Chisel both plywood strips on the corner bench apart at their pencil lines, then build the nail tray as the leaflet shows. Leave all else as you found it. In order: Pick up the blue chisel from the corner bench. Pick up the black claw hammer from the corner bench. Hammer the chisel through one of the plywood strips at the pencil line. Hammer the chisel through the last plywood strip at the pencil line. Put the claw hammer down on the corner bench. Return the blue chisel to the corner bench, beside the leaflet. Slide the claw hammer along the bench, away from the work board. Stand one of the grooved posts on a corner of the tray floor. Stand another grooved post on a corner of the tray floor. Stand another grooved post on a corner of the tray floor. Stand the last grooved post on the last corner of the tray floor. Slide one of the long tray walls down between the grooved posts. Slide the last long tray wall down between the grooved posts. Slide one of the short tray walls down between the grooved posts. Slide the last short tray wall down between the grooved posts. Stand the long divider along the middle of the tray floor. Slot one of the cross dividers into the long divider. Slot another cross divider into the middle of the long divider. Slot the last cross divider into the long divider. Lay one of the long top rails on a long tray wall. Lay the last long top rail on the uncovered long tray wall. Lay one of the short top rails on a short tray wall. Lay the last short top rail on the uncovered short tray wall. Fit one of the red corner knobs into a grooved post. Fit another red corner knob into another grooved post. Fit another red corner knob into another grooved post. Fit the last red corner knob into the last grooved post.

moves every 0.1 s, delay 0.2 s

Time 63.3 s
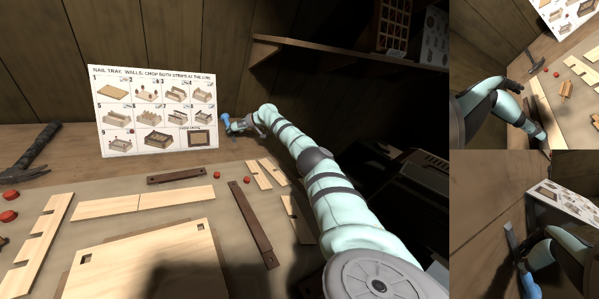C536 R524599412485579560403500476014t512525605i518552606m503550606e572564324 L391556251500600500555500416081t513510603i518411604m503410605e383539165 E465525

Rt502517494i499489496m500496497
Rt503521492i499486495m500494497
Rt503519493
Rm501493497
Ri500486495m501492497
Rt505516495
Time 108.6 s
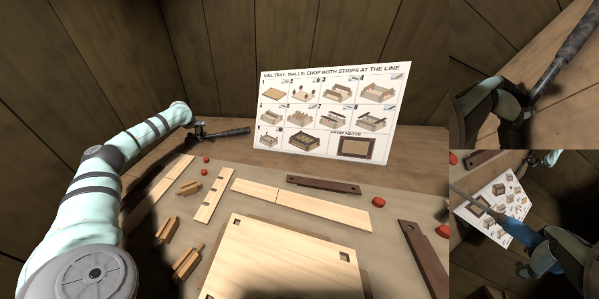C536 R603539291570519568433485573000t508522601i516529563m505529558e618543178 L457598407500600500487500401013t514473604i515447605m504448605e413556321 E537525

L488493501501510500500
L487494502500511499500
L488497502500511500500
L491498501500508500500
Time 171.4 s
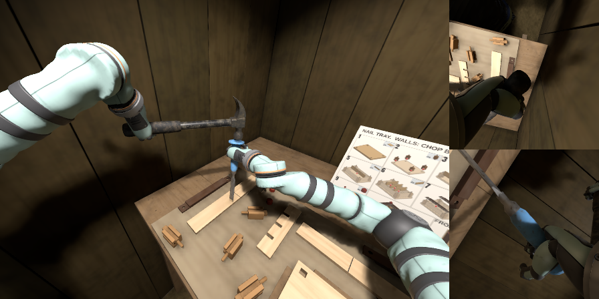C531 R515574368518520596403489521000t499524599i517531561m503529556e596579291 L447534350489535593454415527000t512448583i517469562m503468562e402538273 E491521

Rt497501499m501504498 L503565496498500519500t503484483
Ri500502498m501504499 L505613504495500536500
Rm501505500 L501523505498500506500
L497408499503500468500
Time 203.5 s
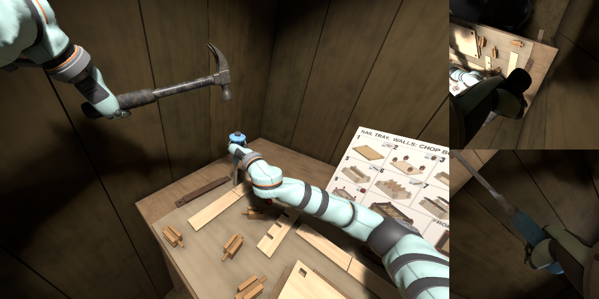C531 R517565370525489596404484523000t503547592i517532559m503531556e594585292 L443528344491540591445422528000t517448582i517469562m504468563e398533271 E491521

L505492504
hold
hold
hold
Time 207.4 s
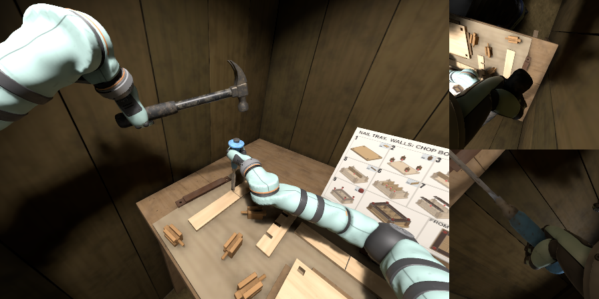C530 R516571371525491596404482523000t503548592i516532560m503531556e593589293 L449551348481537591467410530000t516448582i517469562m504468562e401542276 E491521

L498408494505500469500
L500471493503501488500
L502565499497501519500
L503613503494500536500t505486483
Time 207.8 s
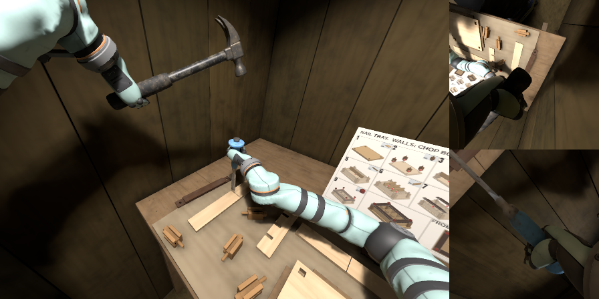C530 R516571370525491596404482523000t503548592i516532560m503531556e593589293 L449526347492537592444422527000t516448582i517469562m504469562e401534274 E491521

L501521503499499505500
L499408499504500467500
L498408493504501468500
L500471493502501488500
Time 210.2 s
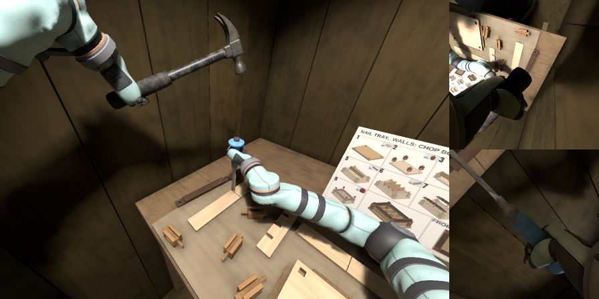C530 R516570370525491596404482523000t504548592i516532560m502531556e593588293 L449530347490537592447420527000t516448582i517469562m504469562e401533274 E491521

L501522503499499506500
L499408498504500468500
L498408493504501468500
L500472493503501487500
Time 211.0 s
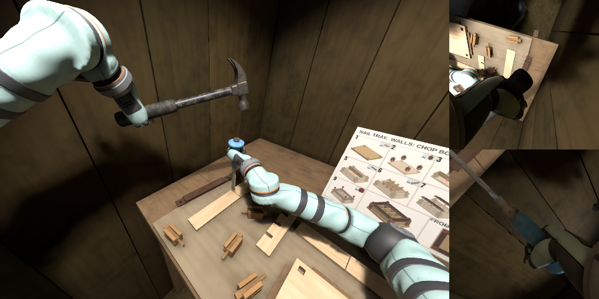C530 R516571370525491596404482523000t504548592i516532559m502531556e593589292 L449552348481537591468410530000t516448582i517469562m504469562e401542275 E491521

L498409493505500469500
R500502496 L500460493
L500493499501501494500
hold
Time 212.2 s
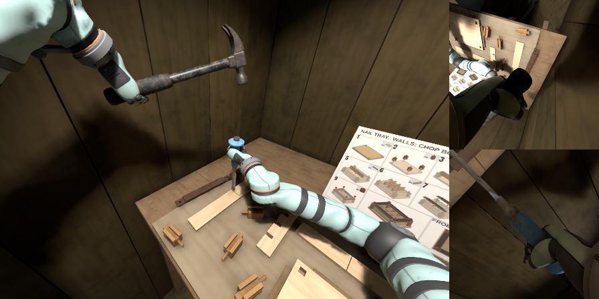C531 R516570370525491596404482523000t504548592i516532559m502531556e593588292 L449524347492537593443422526000t516448582i517469562m504468563e402532273 E491521

L501569504496499520500
L503611501494500534500
L501520500498500504500
L499407500504500467500
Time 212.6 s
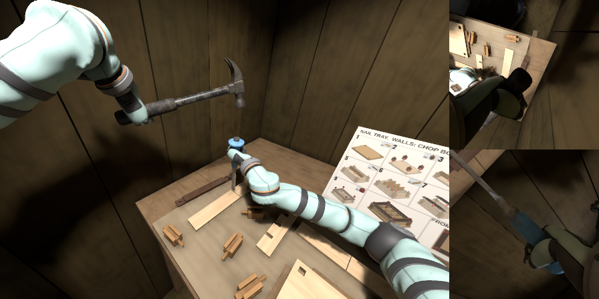C531 R516570370525491596404482523000t504548592i516531559m502531556e593588292 L449552349481538591468410531000t516448582i517469562m504469562e401541276 E491521

L498409496504500469500
L500473494502501488500
L502565499498501519500
L503613502495500536500
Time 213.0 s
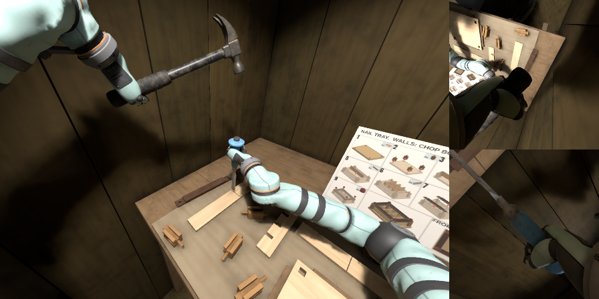C530 R516570370525491596404482523000t504548592i516532560m502531556e593588293 L448529349490538592447420527000t516448582i517469562m504468562e402533275 E491521

L501521502498500505500
L499407499504500467500
L498407495504500468500
L500471494502500488500
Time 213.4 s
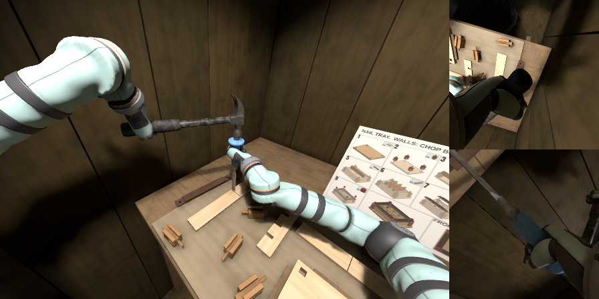C531 R516570370525492596404482523000t504548592i516531559m502531556e593588291 L448527349490538592446420527000t516448582i517469562m504468563e402534274 E491521

L502565499497501519500
L503613502495501536500
L501521502499500505500
L499407499504499468500
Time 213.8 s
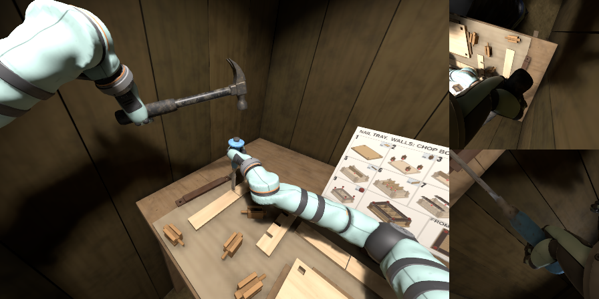C530 R516570370525491596404482523000t504548592i516531560m502531556e593588292 L448550349481537591468410530000t516448582i517469562m504468562e401541276 E491521

L498408495504500469500
L500471494502501487500
L502565499497501518500
L503613502495500536500e499543513
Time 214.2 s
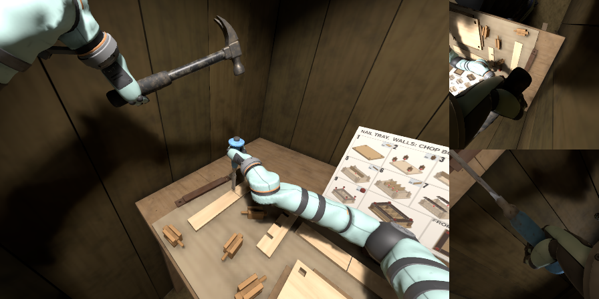C530 R516570370525491596404482523000t505548592i516531560m502531556e593588292 L448525349492538592443422527000t516448582i517469562m504469562e402532274 E491521

L501521502499499506500e502511505
L499407500504500468500
L498409495504500468500
L500472493502500487500
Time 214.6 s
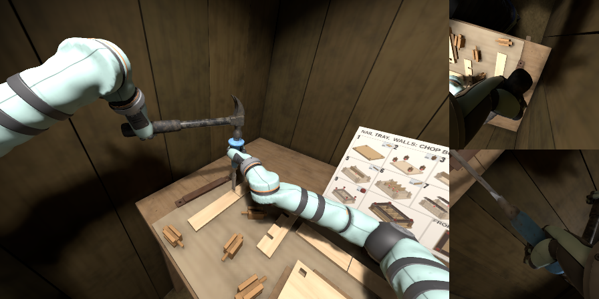C531 R516570370525492596404482523000t505548592i516531559m502531556e593588291 L448528349490539592446420527000t516448582i517469562m504468563e403535274 E491521

L501566499497501519500
L502613503495501537500
L501522503499500506500
L499407499504500468500
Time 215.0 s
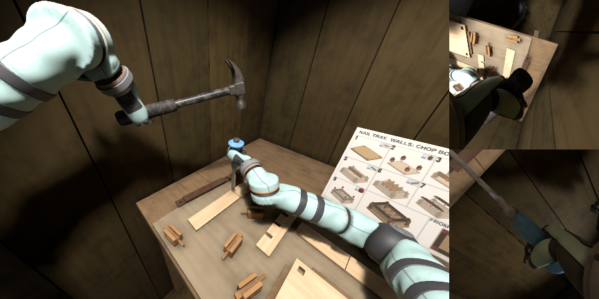C530 R516570370525491596404482523000t505548592i516531559m502531556e593588292 L449552349481538591468410531000t516448582i517469562m504469562e401542276 E491521

L498408494504500469500
L500472493502500487500
L502566499497501518500
L503613503494500536500
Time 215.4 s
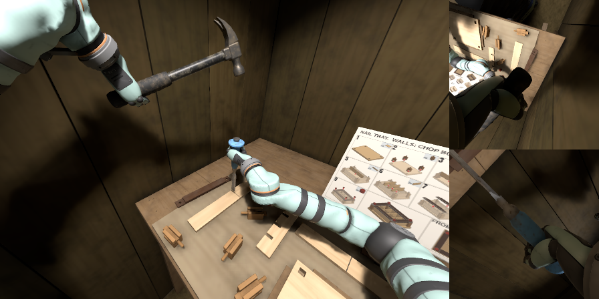C530 R516571370525491596404482523000t505548592i516531560m502531556e593589292 L448526349491538592443423527000t516448582i517469562m504469562e402533275 E491521

L501522503499500506500
L499407499504500468500
L498408494504500469500
L500472493502500488500
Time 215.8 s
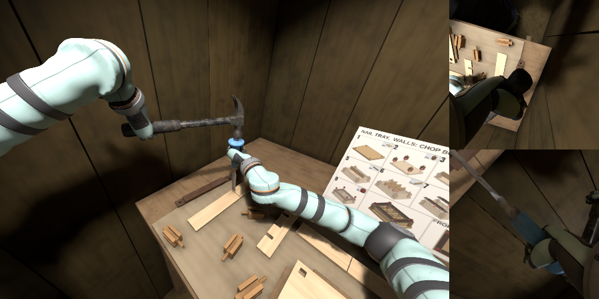C531 R516570370525492596404482523000t505548592i516531559m502531556e593588291 L448533349487539591451418529000t516448582i517469562m503467564e402535274 E491521

L502566499498501519500
L503613503495501536500
L501522503498500505500
L499408499504499468500m500501494
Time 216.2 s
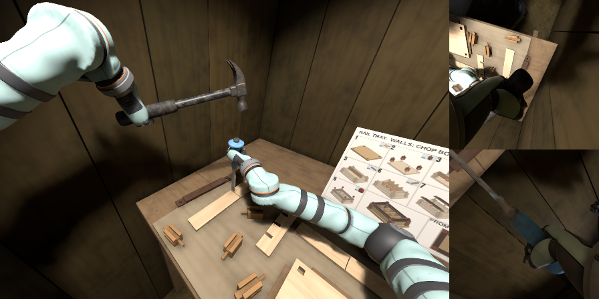C530 R516571371525490596404482523000t505548592i516531560m502531556e593589292 L448551349481537591467410530000t516448582i517469562m504468563e401542276 E491521

L498408494504500469500
L500471494502501487500
L502565500498501518500
L503613502495500536500
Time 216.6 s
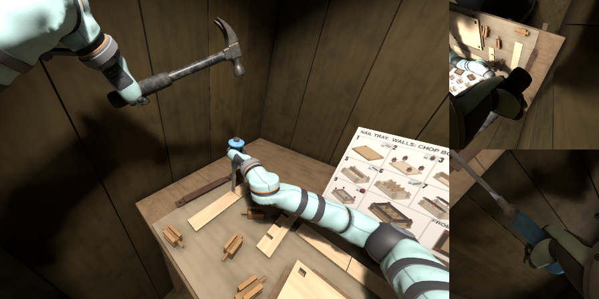C530 R516571370525491596404482523000t505548592i516531560m502531556e593589292 L448526349492539592443422527000t516448582i517469562m504469562e402533275 E491521

L500522502498499506500e502510505
L499408499504500468500
L498409495504501469500
L500471494502501488500
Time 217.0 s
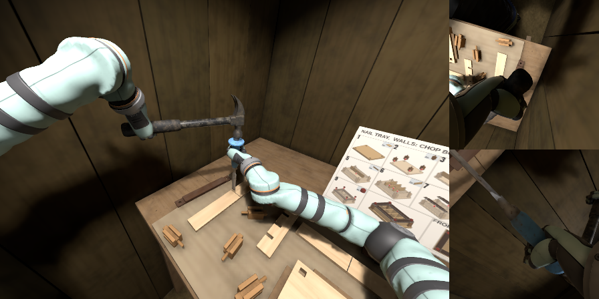C531 R516570370525492596404482523000t505548592i516531559m502531556e593588291 L448527349490538592446420527000t516448582i517469562m503468564e402535274 E491521

L502565499497500519500
L503614502495500536500
L501523503499500505500
L499408500504500468500
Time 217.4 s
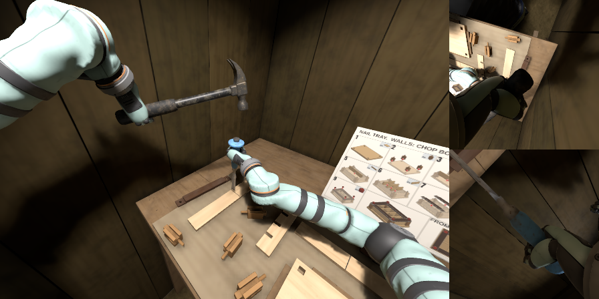C530 R516570370525491596404482523000t505548592i516531560m502531556e593588292 L449550349481537591467410530000t516448582i517469562m503468563e401542277 E491521

L497407494504500469500
L500472493502500487500
L502566499497501518500
L503614503494500536500
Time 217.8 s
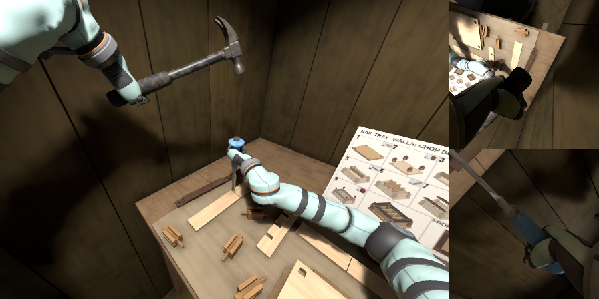C530 R516570370525491596404482523000t505548592i516531560m502531556e593589293 L449529349490538592447420527000t516448582i517469562m503468562e402533275 E491521

L501522503499500506500
L499407499504500468500
L497408494504500469500
L500473493502500488500
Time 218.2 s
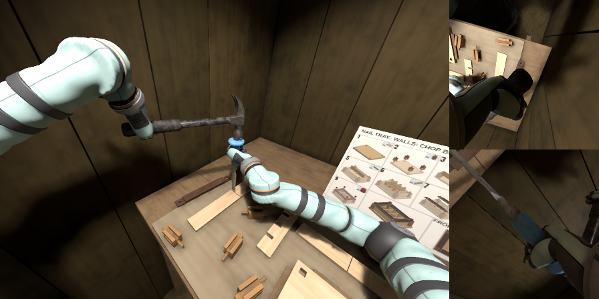C531 R516570370525492596404482523000t505548592i516531559m502531556e593588291 L448527349490539592446420528000t516448582i517469562m503468564e402534274 E491521

L502566499497501519500
L503613503495501536500
L501522503499500505500
L499408499504499468500
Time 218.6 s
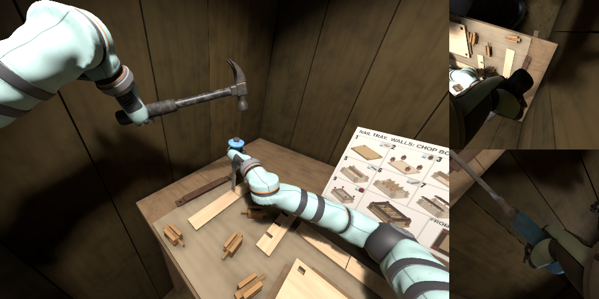C530 R516570370525491596404482523000t505548592i516531559m502531556e593588292 L449550349481537591467410530000t516448582i517469562m503468563e401541276 E491521

L498408494504500469500
L500472493502501488500
L502566499497501519500
L503613503494500536500
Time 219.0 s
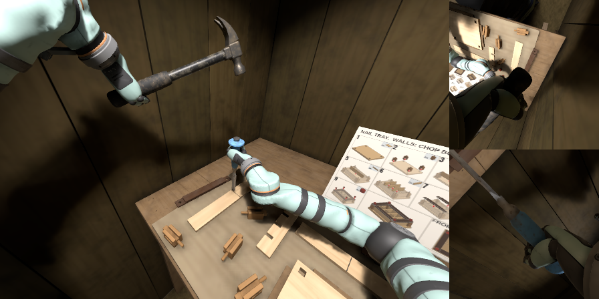C530 R516570370525491596404482523000t505548592i516531560m502531556e593589293 L449529349490538592447420527000t516448582i517469562m503468562e402532275 E491521

L500522503499499505500
L498408499504500468500
L498408494504500469500
L500460493503500483500
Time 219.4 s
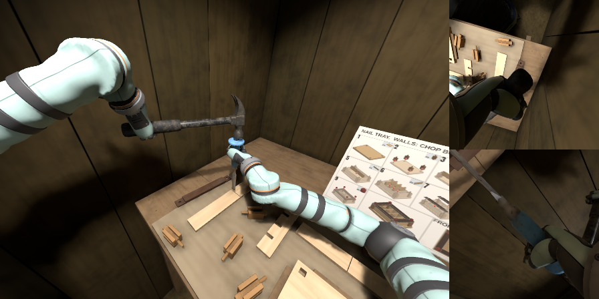C531 R516570370525492596404482523000t505548592i516531559m502531556e593588291 L448528349490539592446420528000t516448582i517469562m503468564e402534274 E491521

L500493498
hold
hold
hold
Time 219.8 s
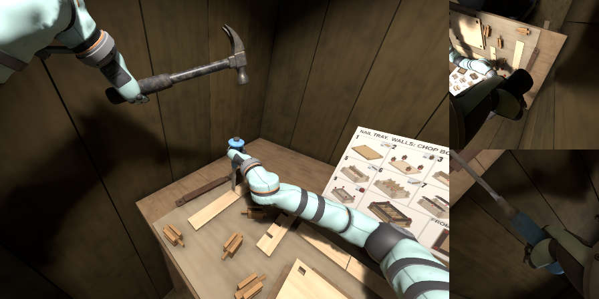C530 R516570370525491596404482523000t505548592i516531559m502531556e593588292 L448524349492538592442423527000t516448582i517469562m503467563e403531274 E491521

hold
hold
hold
hold
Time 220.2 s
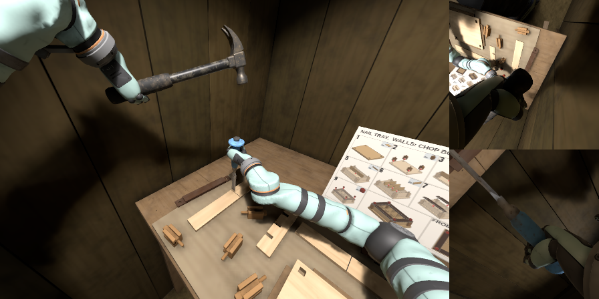C530 R516570370525491596404482523000t505548592i516531559m502531556e593588292 L448524349492538592442423527000t516448582i517469562m503467563e403531274 E491521

R500499499 L503497498503500497500
R501495498 L506497496507499498500
R502493496502500500500 L506497494508498498500e497509502
R503492494502500501500 L506496493508498497500
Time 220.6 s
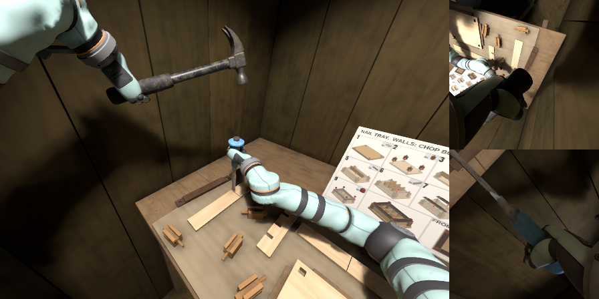C531 R516569369525491596404482523000t505548592i517531559m502531556e594588291 L450524348490532594444420521000t516448582i517469562m503467563e402532273 E491521

R505494491502500501500
R507495489502500501500 L501496496502500496500
R505498492
R502501497
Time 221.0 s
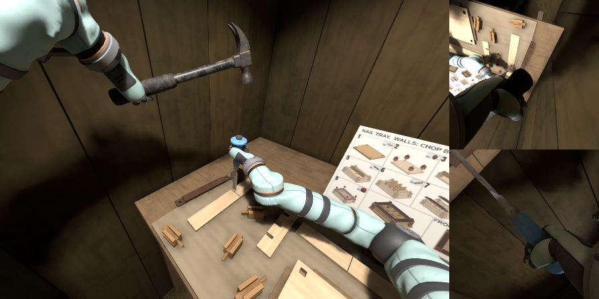C531 R518568366525489596405480522000t505548592i517531559m502531556e596588289 L451523347489526596444419516000t516448582i517469562m503467563e401533272 E491521

R500503499
R499504499
R500504498
R500503498
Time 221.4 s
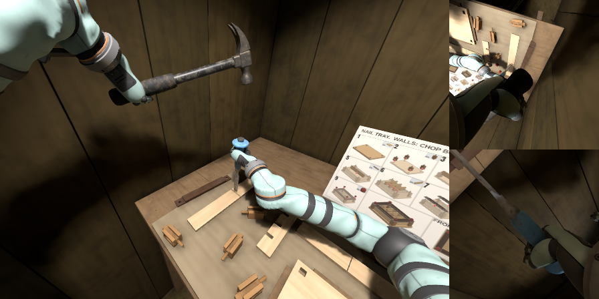C531 R519569366525488596405480522000t505548592i517531559m502531556e596589289 L451523347489527596444419516000t516448582i517469562m503467563e401533272 E491521

R500503498
hold
hold
hold
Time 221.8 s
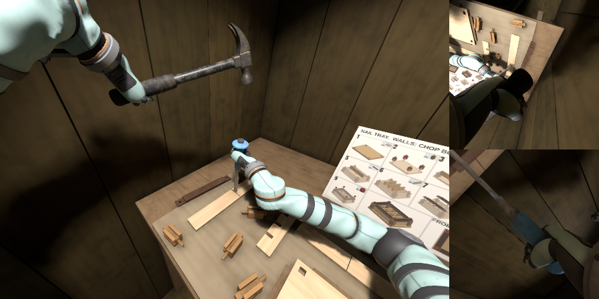C531 R519570366525489596405480523000t505548592i516531560m502531556e596590289 L451523347489526596444418516000t516448582i517469562m503467563e401534273 E491521

L500510499500500499500
L501570499497499520500
L503612498496500534500
L501521500499500504500
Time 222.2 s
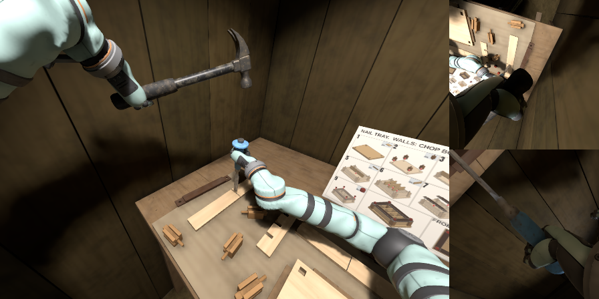C530 R519570367525489596405480523000t505548592i516531560m502531556e596590290 L451543347482525595463409517000t516448582i517469562m504468563e400538274 E491521

L499408500503500467500
L498408496503500468500
L500471494501501488500
L502564499498501519500
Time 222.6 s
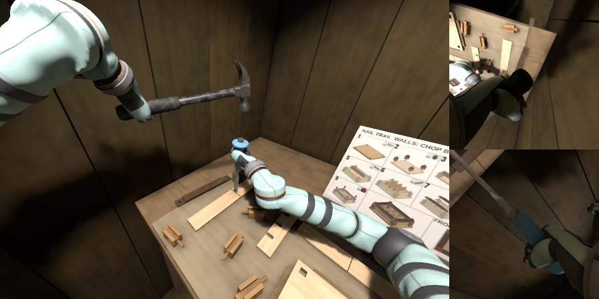C531 R519570366525490596405480523000t505548592i516531559m502531556e596590289 L451525347488527596444418516000t516448582i517469562m504469563e400534273 E491521

R499503501 L503612502496500536500
L501520502499500505500
L499407500503500468500e507470497
L498407495503500468500
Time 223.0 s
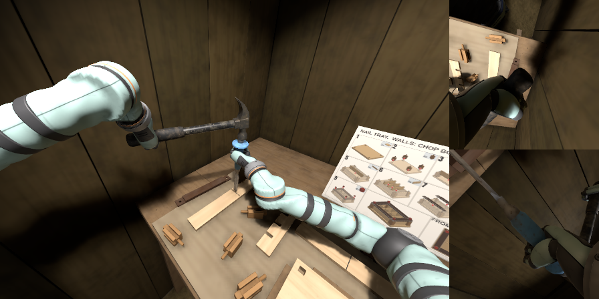C531 R519570366525490596405480523000t505548592i516531559m502531556e596589289 L451546347482525595465408518000t516448582i517469562m503468563e399541274 E491521

L500471493501500487500
L501565498498500519500
L503613503496500536500
L501522503499500505500
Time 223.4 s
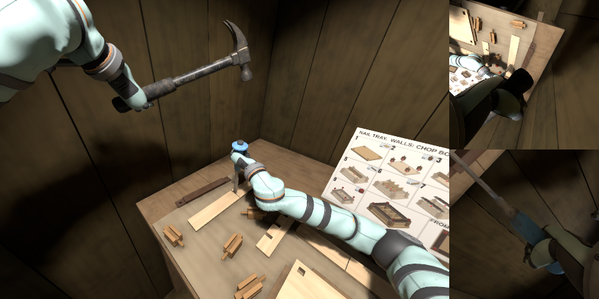C530 R519571367525489596405480522000t505548592i516532559m502531556e596591290 L451537348485526595455412517000t516448582i517469562m504468562e399540275 E491521

L499408500503500468500
L498407494503501469500
L500470493502501487500
L502565499498500519500
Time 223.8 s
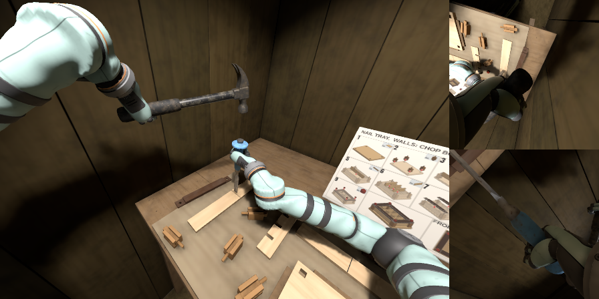C530 R519571367525490596405480523000t505548592i516532559m502531556e596590289 L451526347488527596445418516000t516448582i517469562m504469563e400534273 E491521

L503613503496500536500
L500521502499500505500e501510504
L498407499503500468500e505470496
L498407495503500469500e507468496
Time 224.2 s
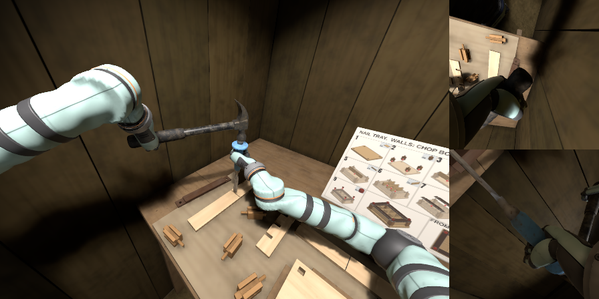C531 R519570367525490596405480523000t505548592i516532559m502531556e596590289 L451547348482525595465408518000t516448582i517469562m503468563e399542274 E491521

L501470493502500487500e502494500
L502566498498501518500
L502613503496501536500
L500521503499500506500
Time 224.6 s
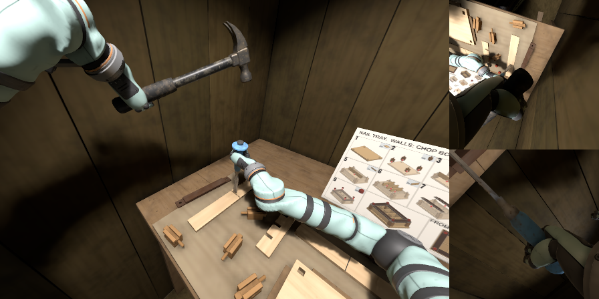C530 R519571367525489596405480522000t505548592i516532559m502531556e596591290 L451537348485526595455412517000t516448582i517469562m504468562e399540275 E491521

L499407500503500468500
L499407495503500468500
L500469493502500487500
L502565498498500519500
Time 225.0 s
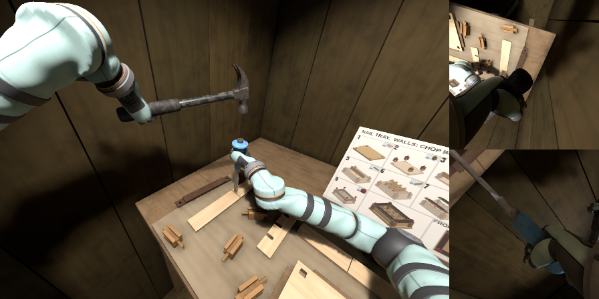C530 R519571367525490596405480523000t505548592i516532559m502531556e596590289 L451525347488527596445418516000t516448582i517469562m504469563e401534273 E491521

L503613502496500536500
L500521503499500505500
L498407500503500468500e505470496
L498407495503500469500
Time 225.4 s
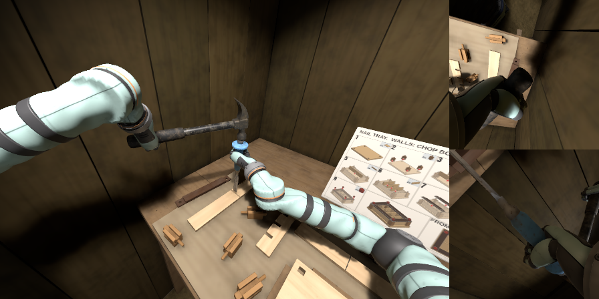C531 R519570367525490596405480523000t505548592i516532559m502531556e596590289 L451547348482525595465408517000t516448582i517469562m503468563e399542274 E491521

L501471493502501487500
L502564498498501518500
L503613502495500536500
L501521502499500506500
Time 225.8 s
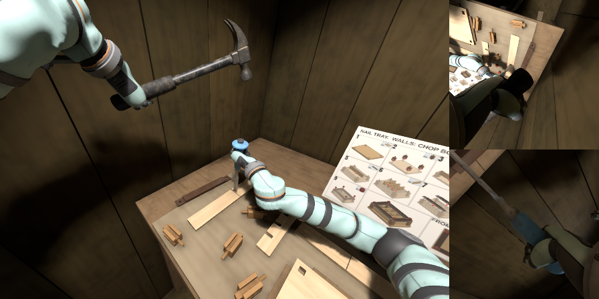C530 R519570367525489596405480523000t505548592i516532559m502531556e596590290 L451536347485526595455412517000t516448582i517469562m504468562e399539275 E491521

L499407500503500468500m500501494
L498407495503500468500
L500471493502501487500
L502565499498501519500
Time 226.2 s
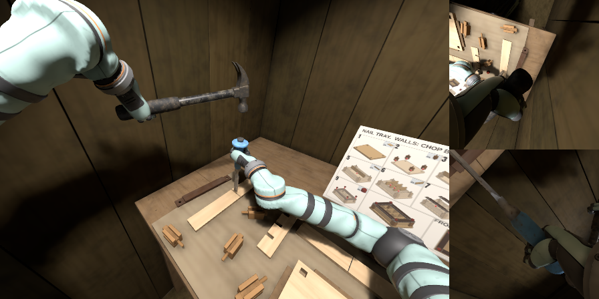C531 R519570366525490596405480523000t505548592i516532559m502531556e596590289 L451525347487527595445418516000t516448582i517469562m503469563e400533272 E491521

L503613502496500536500e501540512
L501521502499500505500e503509505
L499407500503500468500e506469496
L498408495503500469500e507471497
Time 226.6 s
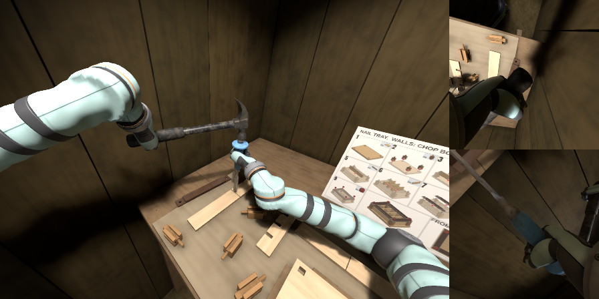C531 R519570367525490596405480523000t505548592i516532559m502531556e596590288 L451541348484526595460410518000t515448582i517469562m503467564e399542274 E491521

L500471493502500487500e501493499
L501566499498500519500e495526505
L502613502496500536500e500539511
L500522503499500505500e501510504
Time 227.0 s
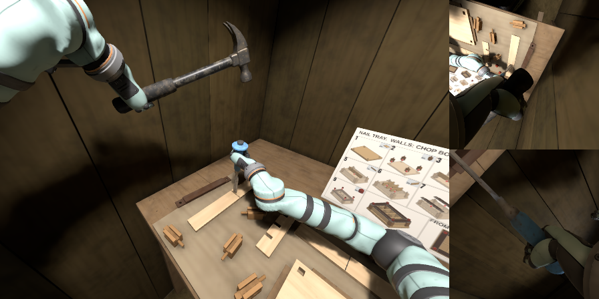C530 R519571367525489596405480522000t505548592i516532559m502531556e596591290 L451537348485526595455412517000t516448582i517469562m503468562e399539275 E491521

L499407500503500468500
L499408495503501469500
L500471493502501487500
L502566499498500519500
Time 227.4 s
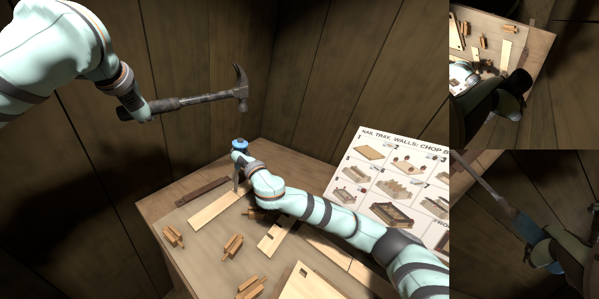C530 R519570367525490596405480523000t505548592i516532559m502531556e596590290 L451524347488527596444419516000t516448582i517469562m503469563e401534273 E491521

L503614502496500537500
L500521502499500505500
L498407500503500467500
L498407495503500468500
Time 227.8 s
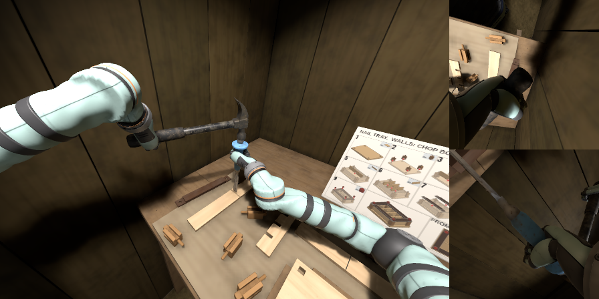C531 R519570367525490596405480523000t505548592i516532559m502531556e596590288 L451541348484526595459410518000t515448582i517469562m503467564e399542273 E491521

L501459493
hold
L500499502
hold
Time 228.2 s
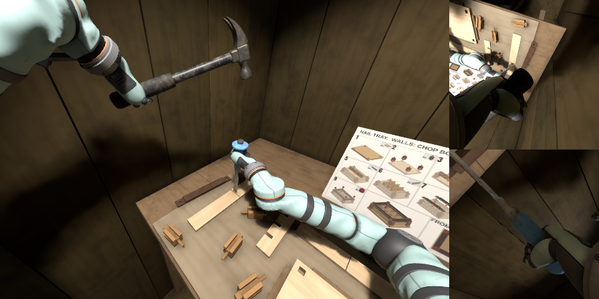C530 R519570367525489596405480523000t505548592i516532559m502531556e596590290 L451524347489527596443419516000t516448582i517469562m503467563e400534273 E491521

hold
hold
hold
hold
